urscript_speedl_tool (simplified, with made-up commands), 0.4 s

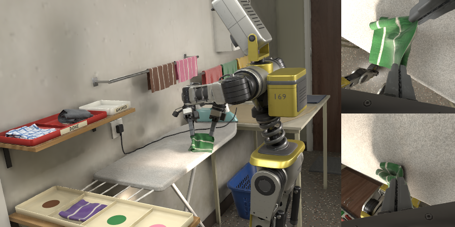R 53 571 1871, 2 82 -57, 24 55 80, 2. L 145 568 1834, -34 93 -13, 26 23 94, 2. Base. Camera 1513, -2 24 97, 99 10 0

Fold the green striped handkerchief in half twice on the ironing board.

right: speedl(in_tool([-0.004, -0.002, 0.000, -0.01, 0.01, 0.00]), a=5)
right: rq_move(255)
left: speedl(in_tool([-0.005, 0.001, -0.002, 0.00, 0.00, 0.00]), a=5)
left: rq_move(255)
set_base([0.000, 0.000, 0.000])
